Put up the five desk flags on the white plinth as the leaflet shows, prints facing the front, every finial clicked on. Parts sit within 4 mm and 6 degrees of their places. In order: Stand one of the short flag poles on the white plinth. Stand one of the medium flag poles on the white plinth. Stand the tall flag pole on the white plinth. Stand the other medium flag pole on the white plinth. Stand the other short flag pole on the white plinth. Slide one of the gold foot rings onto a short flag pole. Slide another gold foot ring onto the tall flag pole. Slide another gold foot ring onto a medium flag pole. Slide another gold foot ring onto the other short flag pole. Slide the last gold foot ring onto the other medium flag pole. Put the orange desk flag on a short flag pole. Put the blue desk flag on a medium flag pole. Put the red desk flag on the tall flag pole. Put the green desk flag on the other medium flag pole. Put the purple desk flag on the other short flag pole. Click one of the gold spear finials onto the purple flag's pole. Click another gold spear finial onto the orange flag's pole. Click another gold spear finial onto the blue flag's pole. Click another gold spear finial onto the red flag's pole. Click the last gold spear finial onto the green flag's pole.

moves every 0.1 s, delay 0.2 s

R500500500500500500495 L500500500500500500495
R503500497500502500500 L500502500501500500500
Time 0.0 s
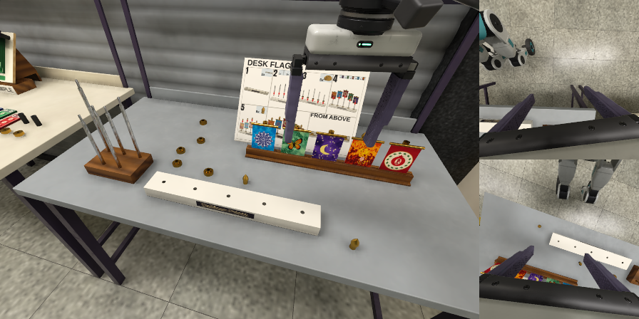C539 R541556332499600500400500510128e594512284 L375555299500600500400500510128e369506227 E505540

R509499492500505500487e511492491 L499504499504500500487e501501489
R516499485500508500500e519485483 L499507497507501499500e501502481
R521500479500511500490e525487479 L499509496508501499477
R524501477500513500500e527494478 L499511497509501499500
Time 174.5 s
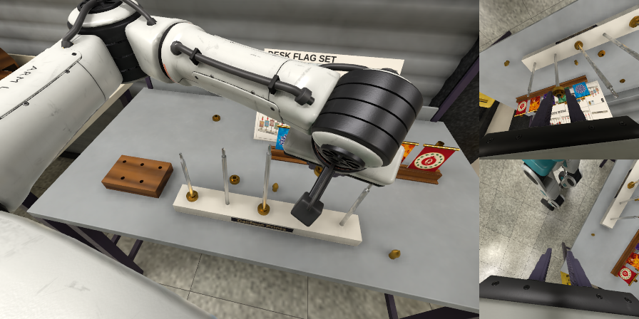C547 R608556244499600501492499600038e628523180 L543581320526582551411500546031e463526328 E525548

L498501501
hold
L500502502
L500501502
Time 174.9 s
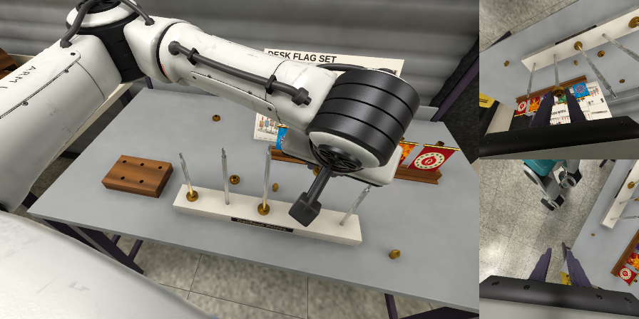C547 R608556244499600501492499600038e628523180 L543581320526582551411500546031e463526328 E525548

L500501502
hold
hold
L501501501
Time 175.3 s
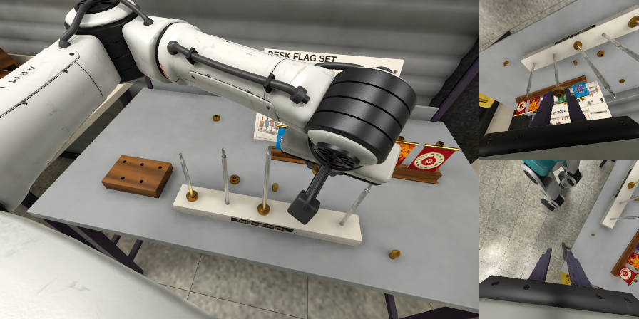C547 R608556244499600501492499600038e628523180 L543581321526582551411500546031e462526328 E525548

L502501501
L502501500
L502501499
hold
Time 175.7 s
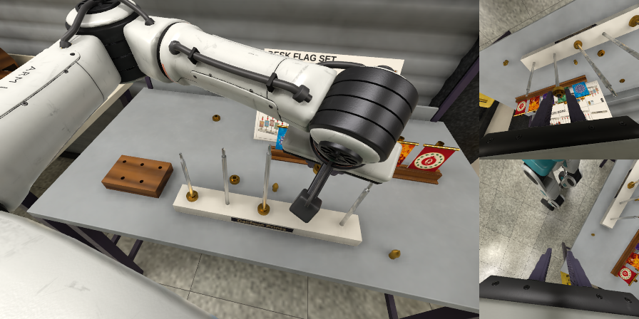C547 R608556244499600501492499600038e628523180 L543581321526582551411500545031e463526328 E525548

L500501499
hold
L501501499
hold
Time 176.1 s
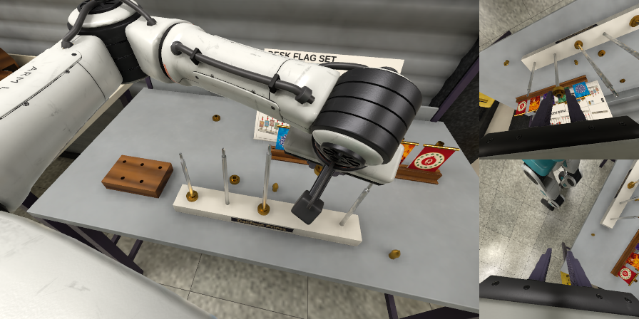C547 R608556244499600501492499600038e628523180 L543581321526582551411500545031e463526328 E525548

L500501499
L499501499
L499501499
L499501499
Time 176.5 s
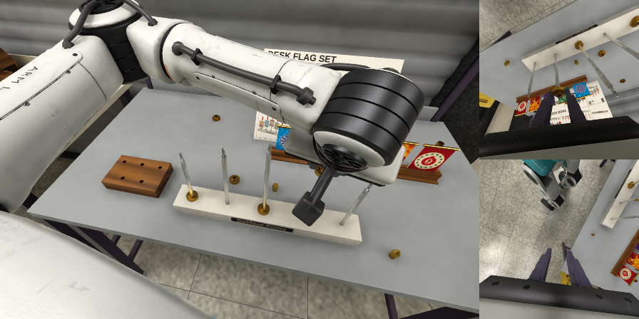C547 R608556244499600501492499600038e628523180 L544581320526582551411500546031e464526327 E525548

L498501499
L498501500
hold
L499501501
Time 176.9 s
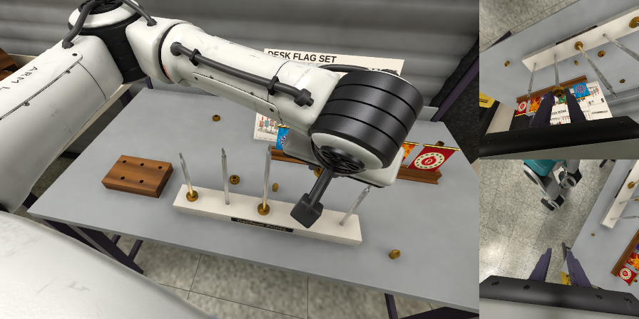C547 R608556244499600501492499600038e628523180 L543581320526582551411500546031e463526328 E525548

L498501500
L498501500
L499501502
hold
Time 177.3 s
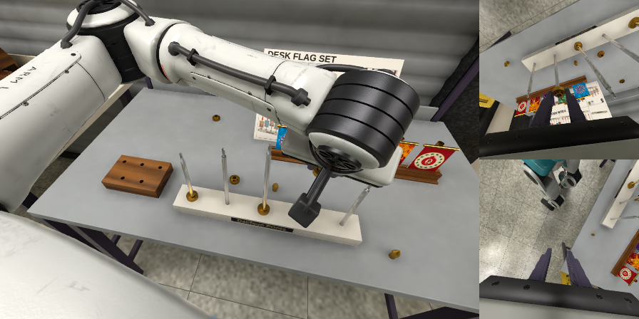C547 R608556244499600501492499600038e628523180 L542581320526582551411500546031e463526328 E525548

L499501501
L499501501
L500501502
L500501502
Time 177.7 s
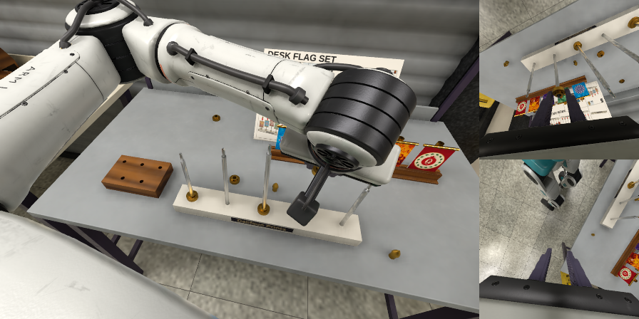C547 R608556244499600501492499600038e628523180 L542581321526582551411500546031e462526328 E525548

hold
L501501501
hold
L501501501
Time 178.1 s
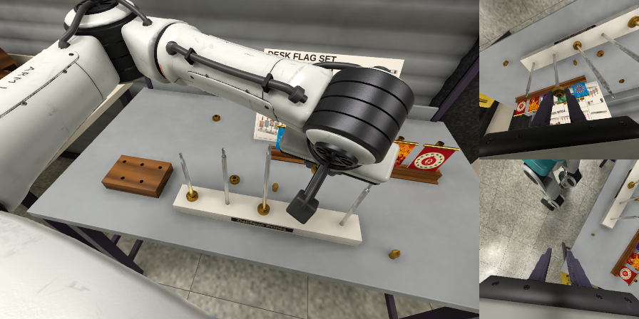C547 R608556244499600501492499600038e628523180 L542581321526582551411500545031e462526328 E525548

L501501501
L502501500
hold
L501501500
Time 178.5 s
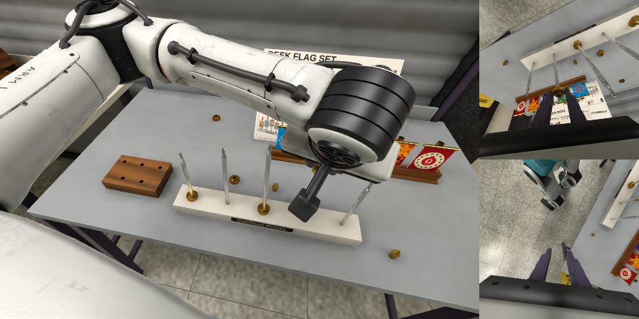C547 R608556244499600501492499600038e628523180 L543581322526582551411500545031e462526328 E525548

L501501501
hold
L501501500
L501501499
L501501499
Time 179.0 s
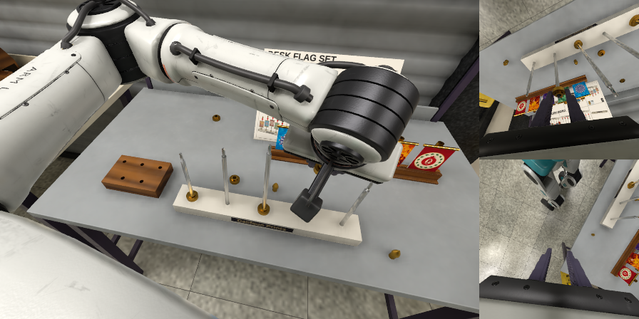C547 R608556244499600501492499600038e628523180 L543581322526582551411500545031e463526328 E525548

L501501499
hold
L500501499
hold
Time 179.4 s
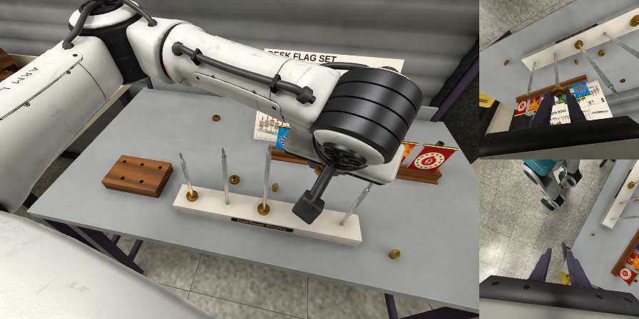C547 R608556244499600501492499600038e628523180 L544581321526582551411500546031e463526328 E525548

L499501498
hold
L500501499
L500501499
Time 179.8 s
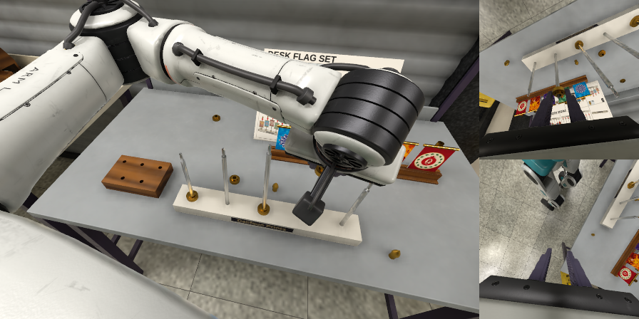C547 R608556244499600501492499600038e628523180 L544581320526582551411500545031e464526328 E525548

L499501500
L498501500
L498501499
L498501500
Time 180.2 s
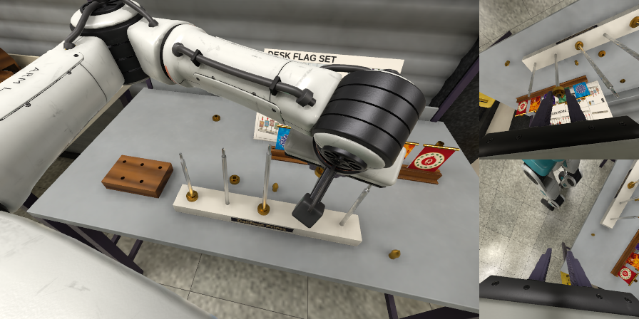C547 R608556244499600501492499600038e628523180 L543581320526582551411500546031e464526328 E525548

hold
hold
L498501500
L498501501
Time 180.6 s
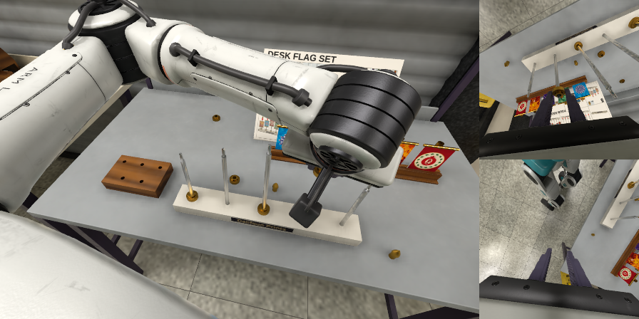C547 R608556244499600501492499600038e628523180 L543581320526582551411500546031e463526328 E525548

L499501502
L500501502
L500501502
hold
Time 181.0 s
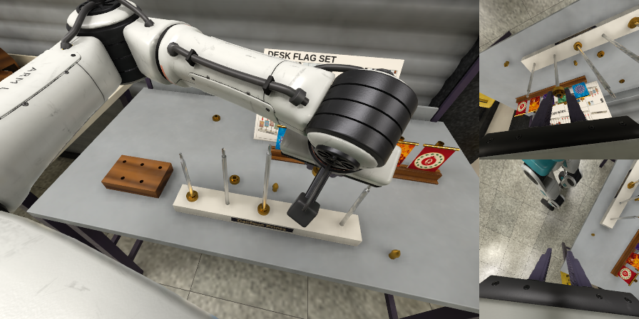C547 R608556244499600501492499600038e628523180 L542581320526582551411500546031e463526328 E525548

L499501501
L499501502
L500501502
L502501501
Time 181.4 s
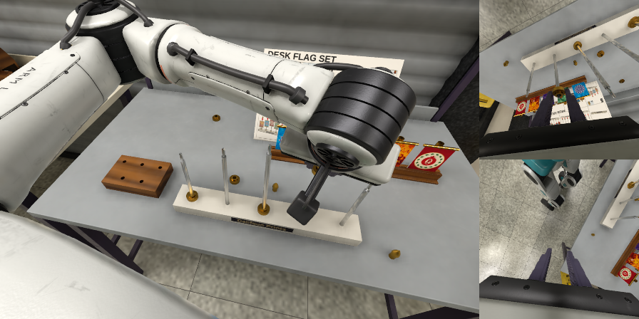C547 R608556244499600501492499600038e628523180 L542581321526582551411500545031e462526328 E525548

hold
L501501500
L501501500
L502501500
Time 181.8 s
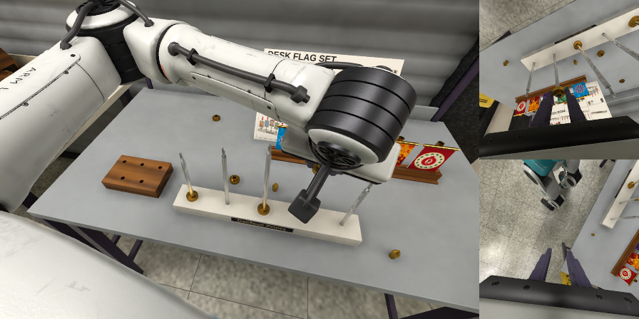C547 R608556244499600501492499600038e628523180 L543581321526582551411500545031e462527328 E525548

L501501499
hold
L500501499
L499501499
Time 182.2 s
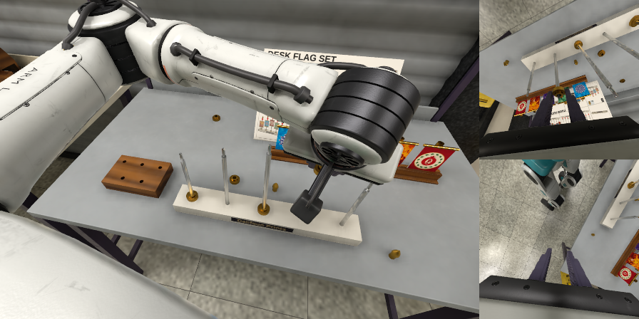C547 R608556244499600501492499600038e628523180 L543581321526582551411500545031e463527328 E525548

L499501500500502500500
hold
L499501501500500500500
L500501500500497500500
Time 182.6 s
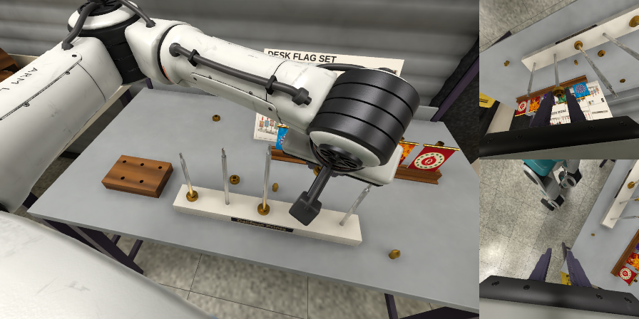C547 R608556244499600501492499600038e628523180 L543581321526582551411500547031e462527328 E525548

L500501500500497501500
L500501499500499501500
L500501500500503500500
hold
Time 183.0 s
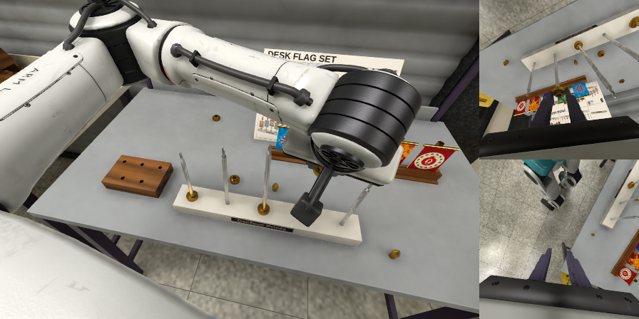C547 R608556244499600501492499600038e628523180 L543581321525582551410499545031e463527328 E525548

L499501501
L499501501500498500500
L500501501500496500500
L501501500500498500500
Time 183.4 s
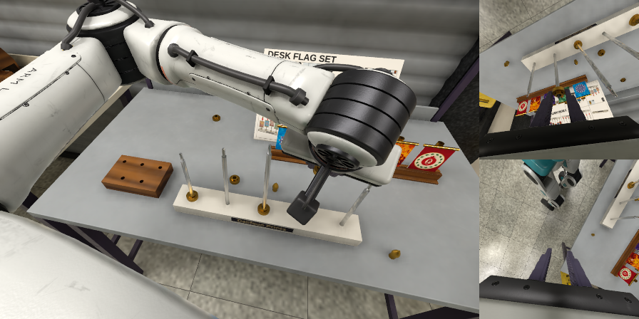C547 R608556244499600501492499600038e628523180 L543581321527582551412499547031e462527328 E525548

L501501500500502500500
L501501500499504500500
L500501500
L499501500500499501500
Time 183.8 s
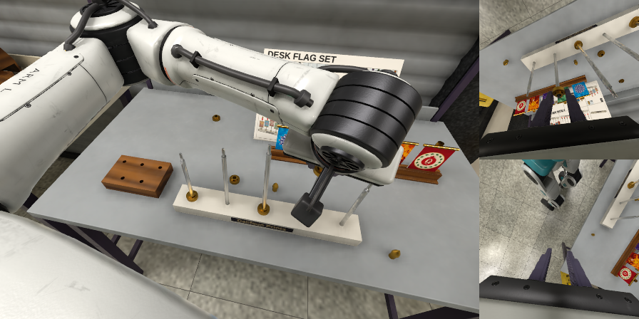C547 R608556244499600501492499600038e628523180 L543581321526582552411500545031e463527328 E525548

L500501500500496501500
L500501499500497500500
L501500499500501500500
L500501500500504500500
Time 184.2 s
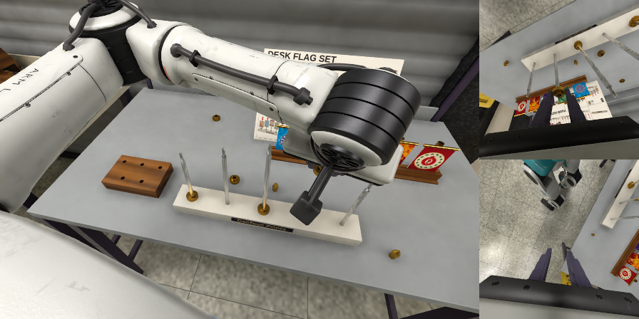C547 R608556244499600501492499600038e628523180 L543581321525582551411499545031e464527328 E525548

hold
L498501500500499500500
L498500500500497500500
L500501500500497500500
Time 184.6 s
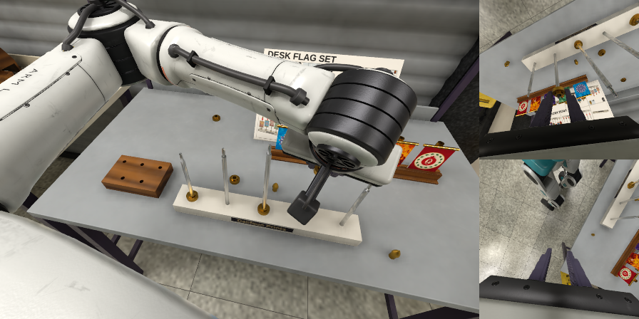C547 R608556244499600501492499600038e628523180 L543581321527582551412500547031e463527328 E525548

L500501500500500500500
L500501501500503501500
L500501502500503500500
L500501501499500500500
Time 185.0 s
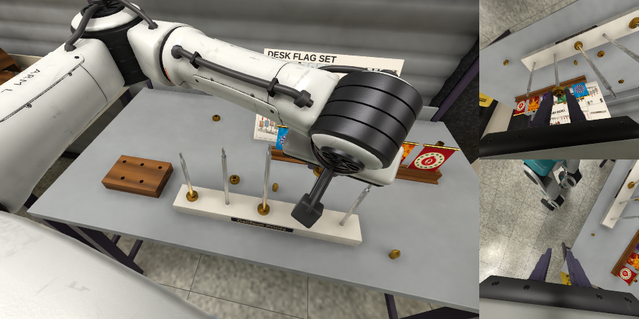C547 R608556244499600501492499600038e628523180 L543581321525582552411500545031e463527328 E525548

L499501501499497500500
L500501501500497500500
L502501500
L502501500500503501500
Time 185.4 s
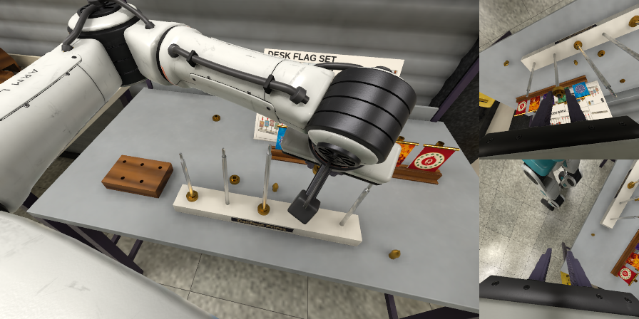C547 R608556244499600501492499600038e628523180 L543581321526582551411500545031e463527328 E525548

L502501500500504501500
L500501499500501500500
L499501499500498500500
L500501500500497500500
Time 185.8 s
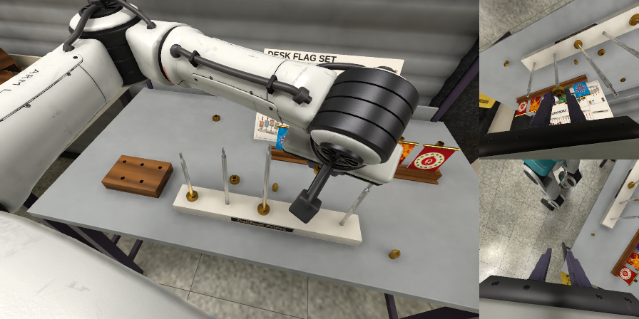C547 R608556244499600501492499600038e628523180 L543581321526582551412499547031e463527328 E525548

L500501500
L500501499500501500500
L500501498500503500500
L499501499
